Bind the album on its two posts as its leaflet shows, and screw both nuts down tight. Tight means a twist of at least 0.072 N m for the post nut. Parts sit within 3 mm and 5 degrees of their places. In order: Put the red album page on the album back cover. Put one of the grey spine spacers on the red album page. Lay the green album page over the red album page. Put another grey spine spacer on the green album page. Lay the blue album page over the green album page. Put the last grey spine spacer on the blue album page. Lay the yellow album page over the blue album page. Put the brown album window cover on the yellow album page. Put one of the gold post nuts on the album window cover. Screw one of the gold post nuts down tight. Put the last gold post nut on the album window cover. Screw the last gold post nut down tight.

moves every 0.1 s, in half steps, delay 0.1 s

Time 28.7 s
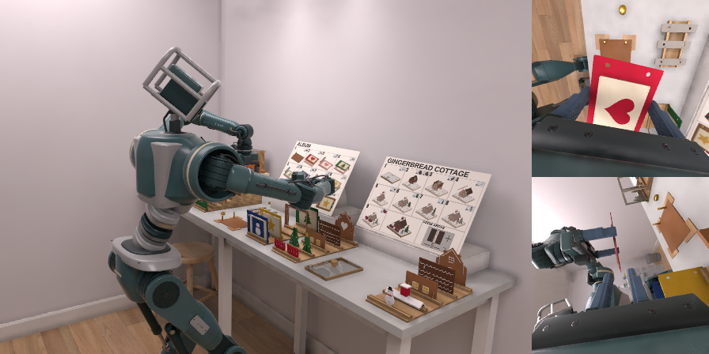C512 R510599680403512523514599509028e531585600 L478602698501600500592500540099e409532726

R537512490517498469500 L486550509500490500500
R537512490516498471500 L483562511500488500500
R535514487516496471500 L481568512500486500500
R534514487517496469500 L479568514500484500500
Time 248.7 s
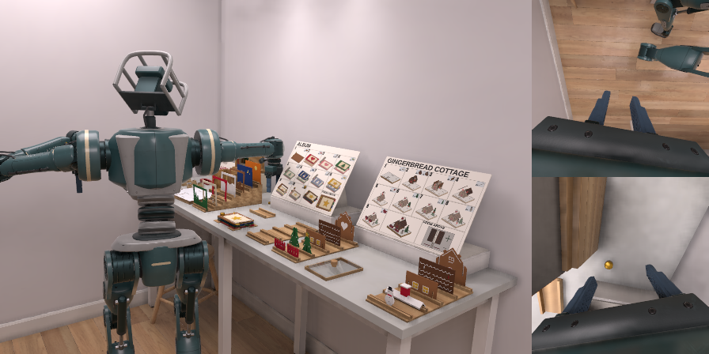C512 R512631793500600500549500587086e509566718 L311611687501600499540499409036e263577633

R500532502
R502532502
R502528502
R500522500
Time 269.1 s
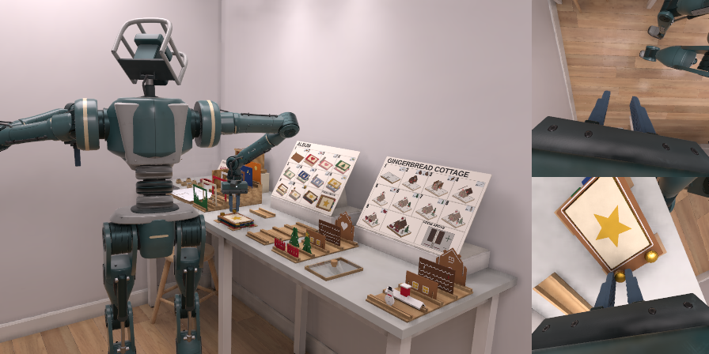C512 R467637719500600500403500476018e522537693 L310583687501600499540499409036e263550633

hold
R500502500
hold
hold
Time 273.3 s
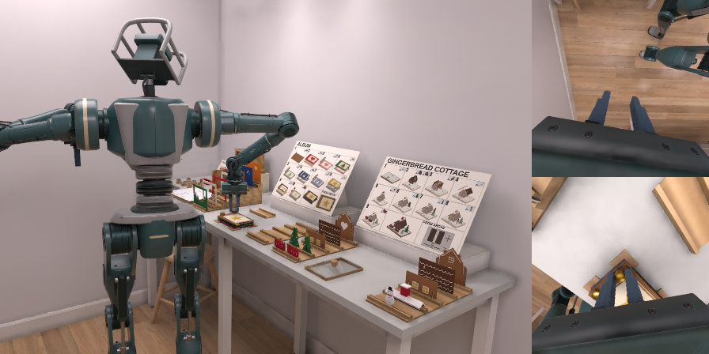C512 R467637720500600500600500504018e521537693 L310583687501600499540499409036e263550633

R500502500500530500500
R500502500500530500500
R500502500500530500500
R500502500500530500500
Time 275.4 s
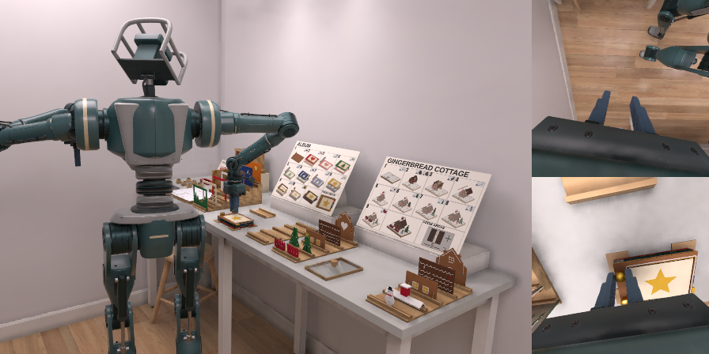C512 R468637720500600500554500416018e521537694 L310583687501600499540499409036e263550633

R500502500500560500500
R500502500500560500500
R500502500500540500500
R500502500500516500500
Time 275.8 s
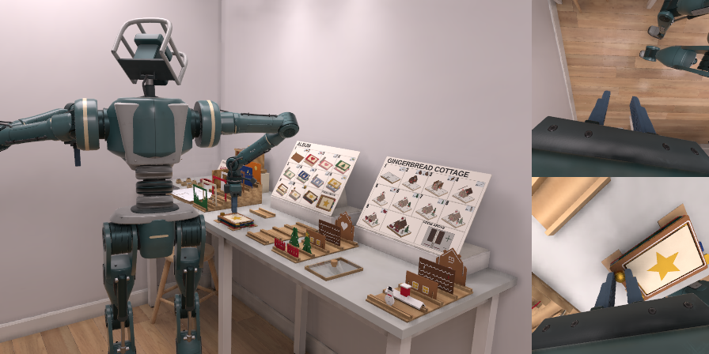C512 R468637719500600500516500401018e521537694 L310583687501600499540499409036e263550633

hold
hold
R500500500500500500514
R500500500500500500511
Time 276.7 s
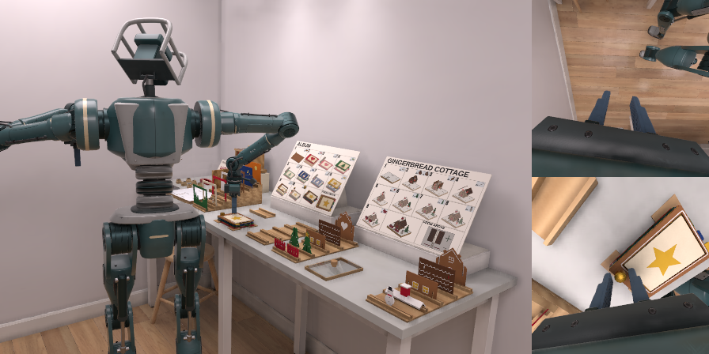C512 R468637719500600500509500400029e521537694 L310583687501600499540499409036e263550633

R500500500500436500500
R500500500500398500500
R500500502500384500500
R500500500500380500500
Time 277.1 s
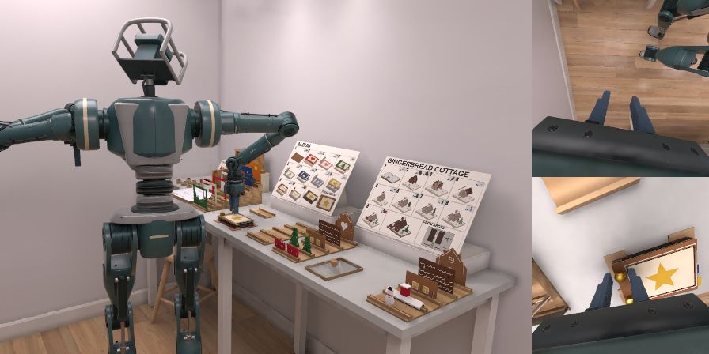C512 R468637720500600500559500419029e521537694 L310583687501600499540499409036e263550633

R500500500500380500500
R500500500500380500500
R500500500500382500500
R500500500500382500500
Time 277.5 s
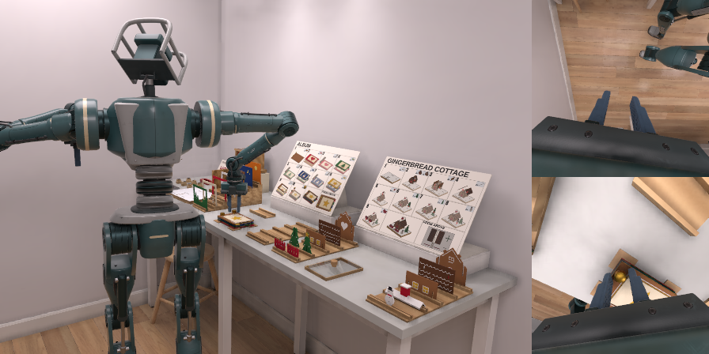C512 R467637720500600500600500507029e521536695 L310583687501600499540499409036e263550633

R500500500500382500500
R500500500500382502500
R500500500500380502500
R500500500500380500500
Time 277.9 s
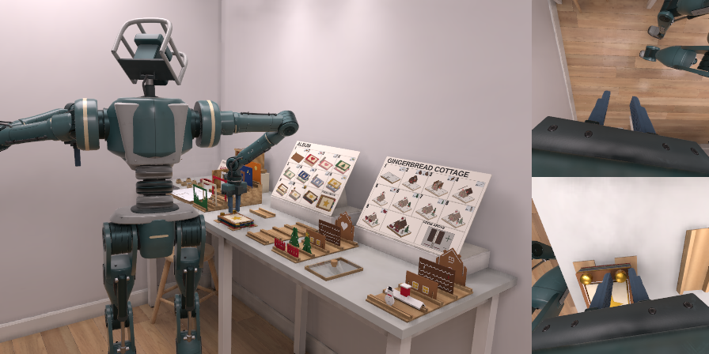C512 R467637720499600500557500582029e521536695 L310583687501600499540499409036e263550633

R500500500500382500500
R500500500500400500500
R502500500500444500500
R500500500
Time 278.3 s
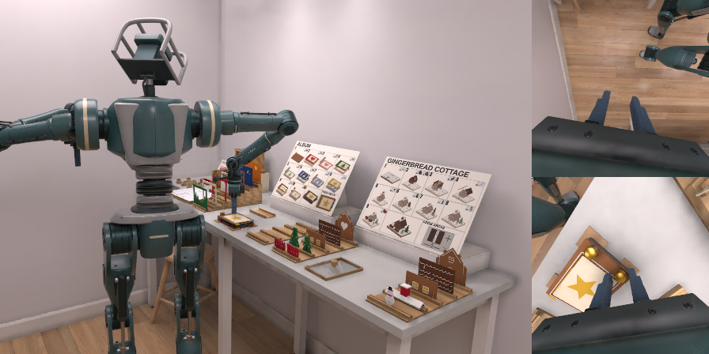C512 R467637719500600500491500600029e521535696 L310583687501600499540499409036e263550633

hold
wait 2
R500500500500500500497
hold
R500500500500500500497
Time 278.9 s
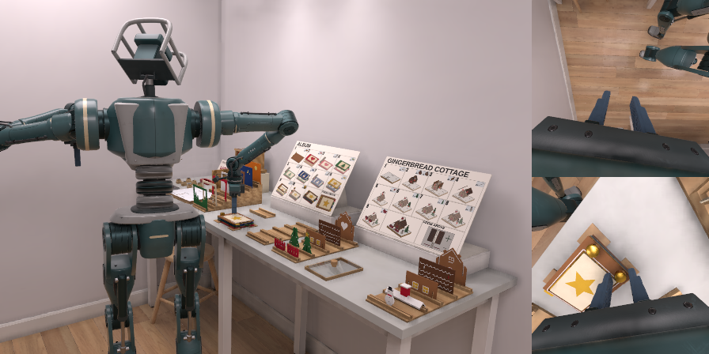C512 R467637719500600500491500600026e521535696 L310583687501600499540499409036e263550633

R500500500500500500497
hold
R500500500500500500497
hold
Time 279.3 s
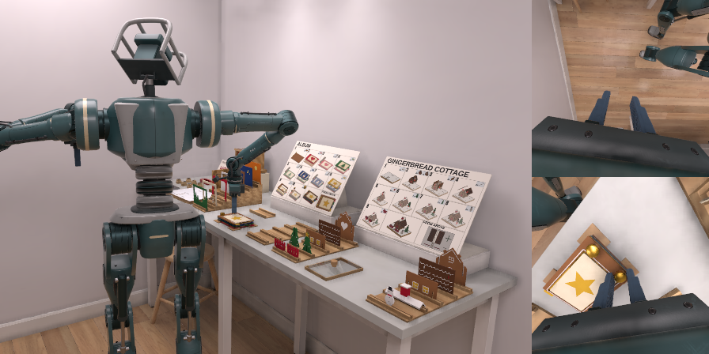C512 R467637719500600500491500600020e521535696 L310583687501600499540499409036e263550633

R500500500500500500497
hold
R500500500500500500497
hold
R500500500500500500497
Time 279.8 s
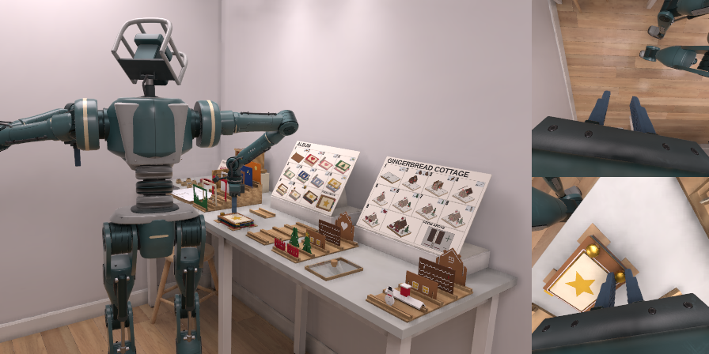C512 R467637719500600500491500600018e521535696 L310583687501600499540499409036e263550633

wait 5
R500500500500512500500
R500500500500544500500
R500500500500570500500
R500500500500578500500
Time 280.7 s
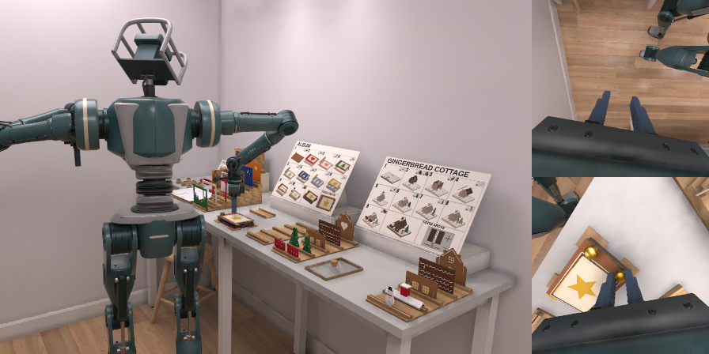C512 R467637719500600500513500599018e521535696 L310583687501600499540499409036e263550633

R500500500500578500500
R500500500500578500500
R500500500500578500500
R500500500500580500500
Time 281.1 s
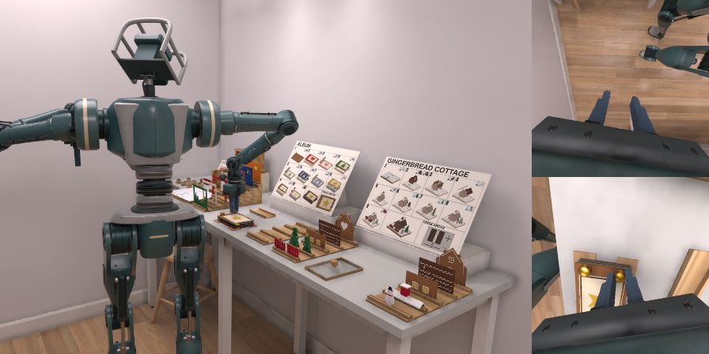C512 R467637720500600500566500575018e521535696 L310583687501600499540499409036e263550633

R500500500500580500500
R500500500500580500500
R500500500500578500500
R500500500500578500500
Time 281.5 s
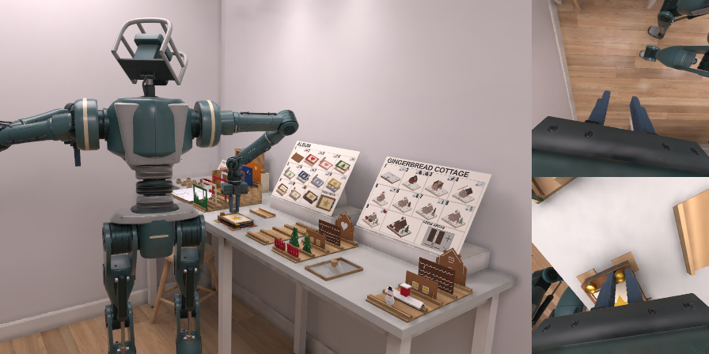C512 R467637720500600500597500524018e521535696 L310583687501600499540499409036e263550633

R500500500500578500500
R500500500500578500500
R500500500500578500500
R500500500500580500500
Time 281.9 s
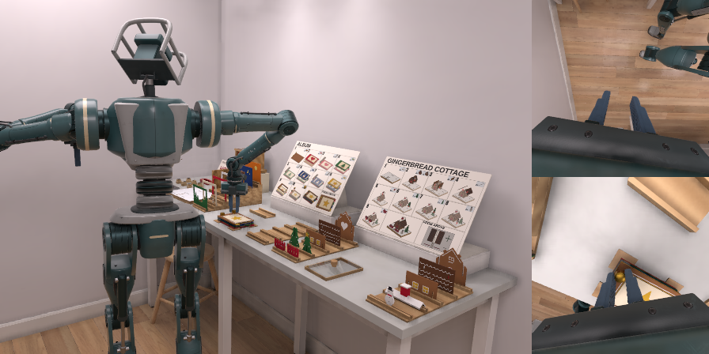C512 R467638720500600500594500466018e521535696 L310583687501600499540499409036e263550633

R500500500500580500500
R500500500500580500500
R500500500500578500500
R500500500500578500500
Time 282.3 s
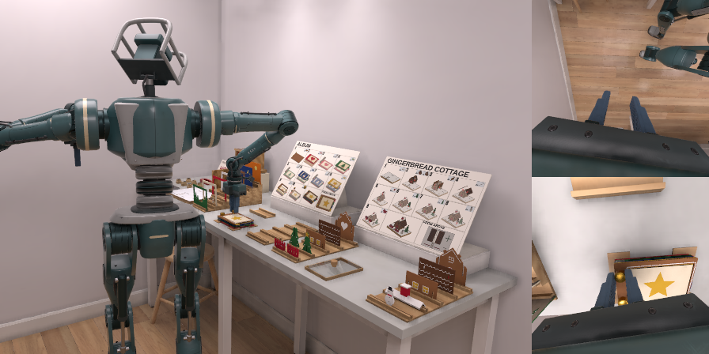C512 R468638720500600500558500419018e521535696 L310583687501600499540499409036e263550633

R500500500500578500500
R500500500500566500500
R500500500500536500500
hold
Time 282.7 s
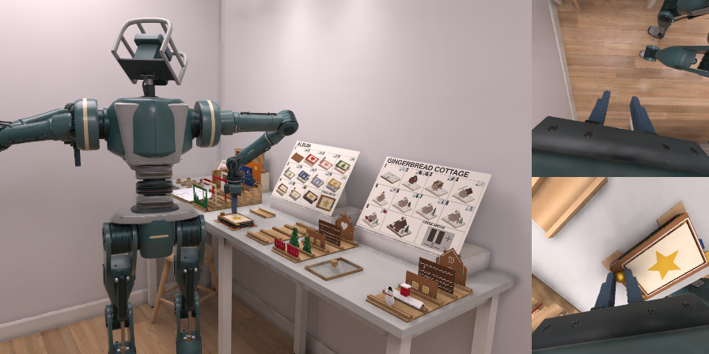C512 R468638719500600500511500401018e521535696 L310583687501600499540499409036e263550633

hold
R500500500500500500511
hold
hold
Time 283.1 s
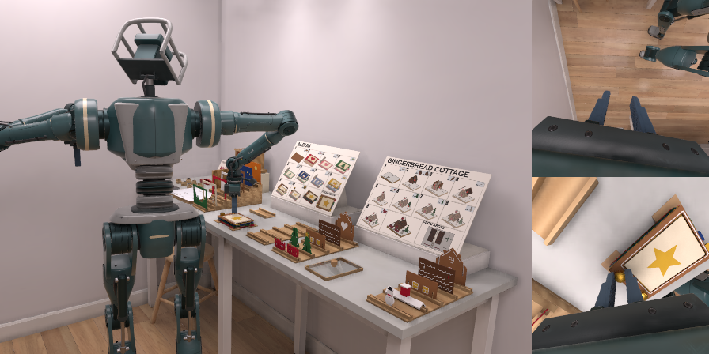C512 R468638719500600500509500400024e521535696 L310583687501600499540499409036e263550633

hold
hold
R500500500500482500500
R500500500500436500500
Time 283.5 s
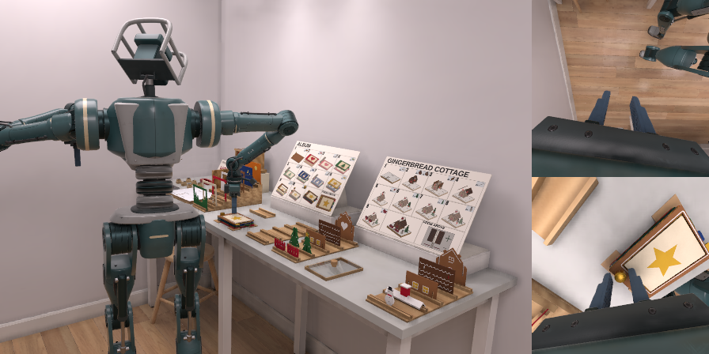C512 R468638719500600500514500401029e521535696 L310583687501600499540499409036e263550633

R500500500500396500500
R500500500500384500500
R500500500500382500500
R500500500500382500500
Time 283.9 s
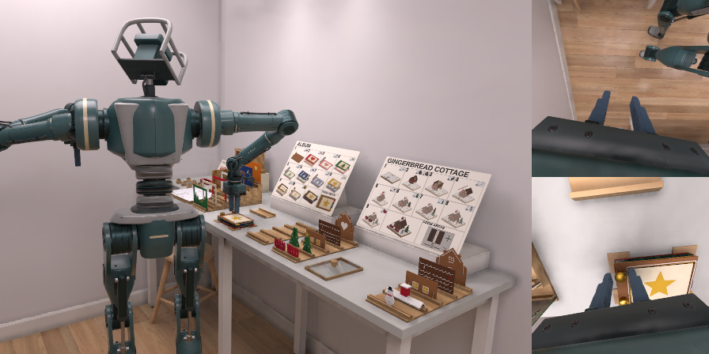C512 R467638720500600500582500443029e521535696 L310583687501600499540499409036e263550633

R500500500500380500500
R500500500500382500500
R500500500500382500500
R500500500500380500500
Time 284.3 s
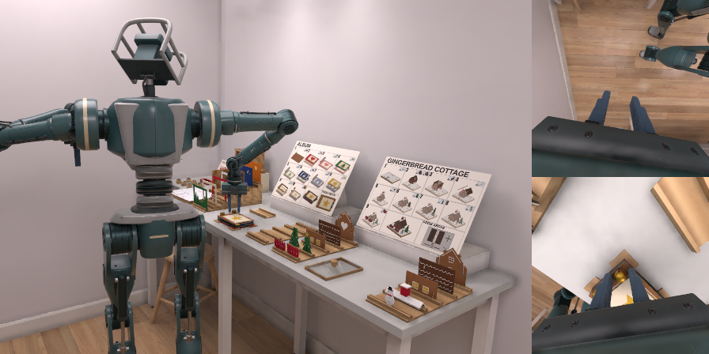C512 R467638720500600500596500529029e520535697 L310583687501600499540499409036e263550633

R498500500500380500500
R498500500500380502500
R500500498500382500500
R502500500500382500500
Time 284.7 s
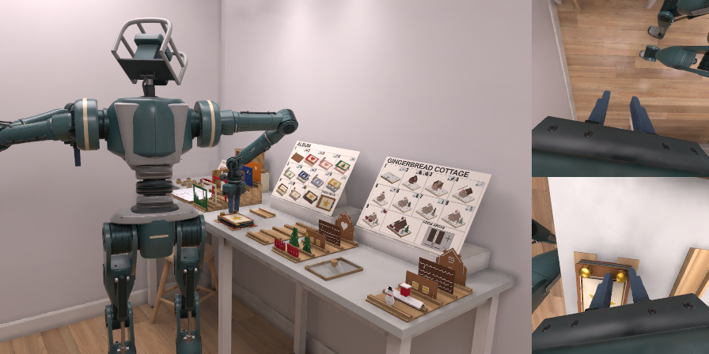C512 R466638719499600500537500593029e520534697 L310583687501600499540499409036e263550633

R502500500500400500500
R500500502500446500500
R500500500500484500500
hold
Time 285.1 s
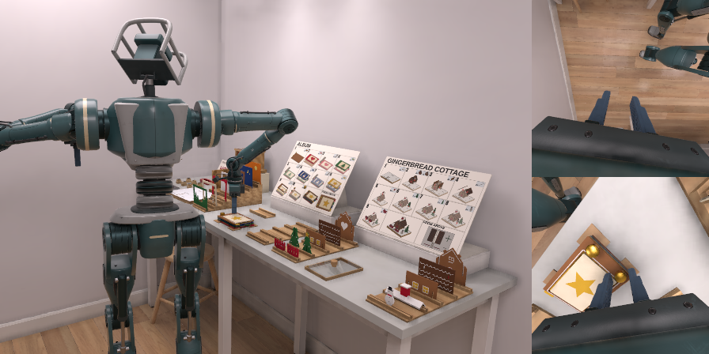C512 R466638719499600500491500600029e520534697 L310583687501600499540499409036e263550633

hold
hold
R500500500500500500497
hold
R500500500500500500497
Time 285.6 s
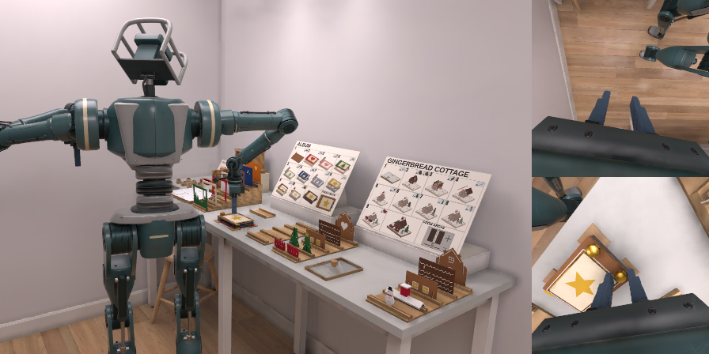C512 R467638719499600500491500600026e520534697 L310583687501600499540499409036e263550633

hold
R500500500500500500497
hold
R500500500500500500497
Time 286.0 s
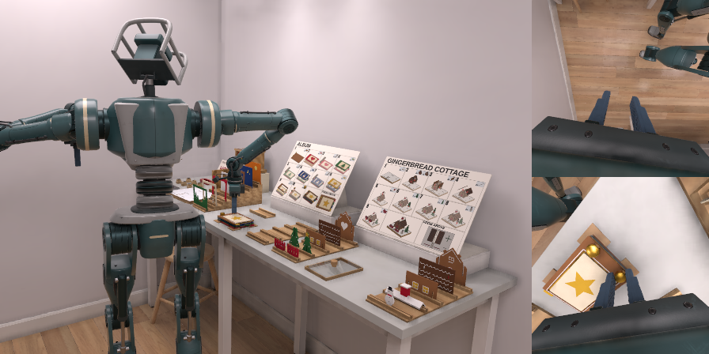C512 R467638719499600500491500600018e520534697 L310583687501600499540499409036e263550633

hold
R500500500500500500497
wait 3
R500500500500500500497
hold
hold
R500500500500514500500
R500500500500544500500
R500500500500568500500
R500500500500576500500
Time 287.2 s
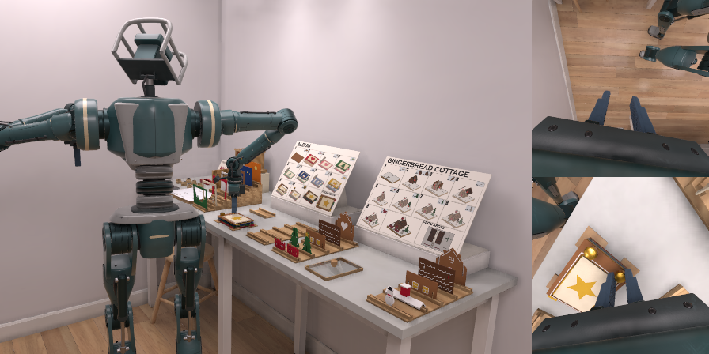C512 R467638719499600500506500600018e520534697 L310583687501600499540499409036e263550633

R500500500500580500500
R500500500500580500500
R500500500500580500500
R500500500500578500500
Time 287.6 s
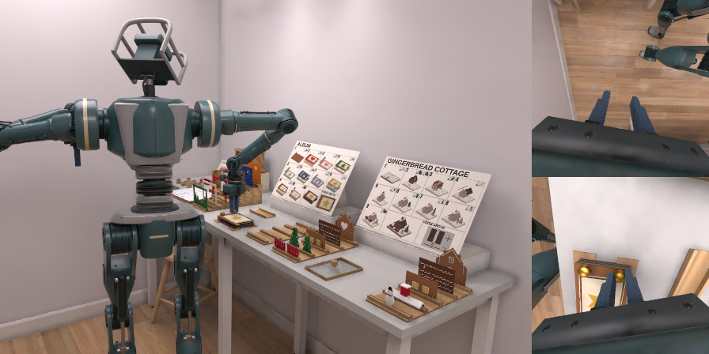C512 R467638720499600500566500575018e520534697 L310583687501600499540499409036e263550633

R500500500500578500500
R500500500500578500500
R500500500500578500500
R500500500500580500500
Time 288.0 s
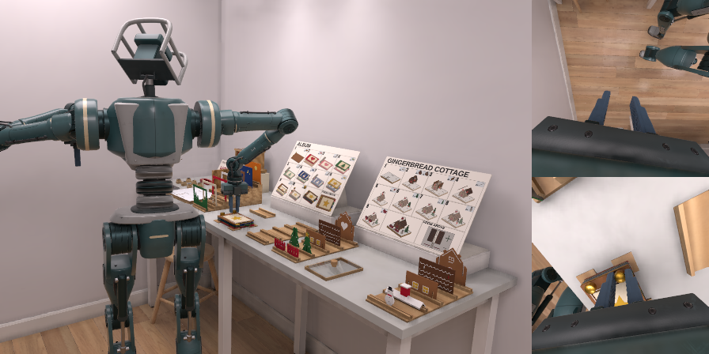C512 R467638720500600501597500525018e520534697 L310583687501600499540499409036e263550633

R500500500500580500500
R500500500500580500500
R500500500500578500500
R500500500500578500500
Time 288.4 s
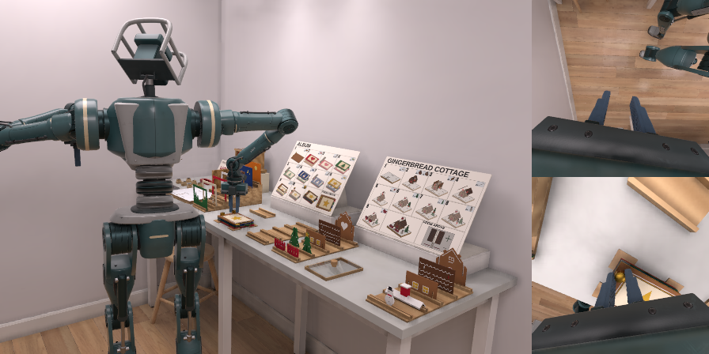C512 R467638720500600501594500466018e520534697 L310583687501600499540499409036e263550633

R500500500500580500500
R500500500500580500500
R500500500500578500500
R500500500500578500500
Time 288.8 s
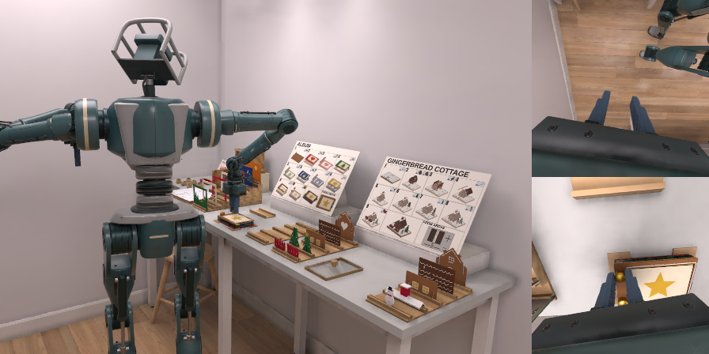C512 R468638720500600500558500419018e520534697 L310583687501600499540499409036e263550633

R500500500500578500500
R500500500500566500500
R500500500500536500500
hold
